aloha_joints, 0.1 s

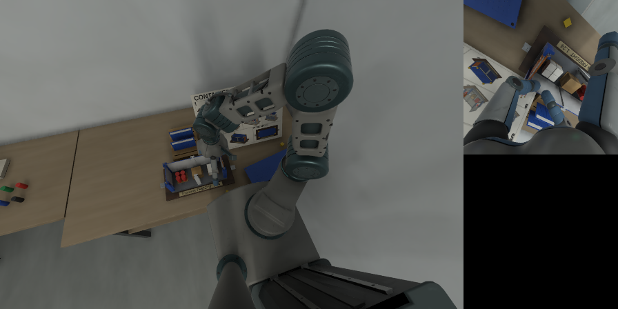R joints 52 -112 10 130 8 37 -24, 349 116 144, 12 0 -99, 20 98 2, 9, tips 0 -14 157, 123 0 139, 0 14 157, -124 0 138. Torso joints 583. Base. Head -17 62. Camera 2 144 786, 45 -14 -88, -29 -96 0
[0.907, -1.951, 0.167, 2.268, 0.133, 0.645, -0.411, 0.06, 0.000, -0.014, 0.157, 0.123, 0.000, 0.139, 0.000, 0.014, 0.157, -0.124, 0.000, 0.138, 0.583, 0.000, 0.000, 0.000, -0.295, 1.081]

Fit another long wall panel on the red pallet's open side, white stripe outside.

[0.822, -1.875, 0.293, 2.094, 0.159, 0.691, -0.103, 0.06, 0.000, -0.014, 0.157, 0.123, 0.000, 0.139, 0.000, 0.014, 0.157, -0.123, 0.000, 0.139, 0.583, 0.000, 0.000, 0.000, -0.295, 1.081]
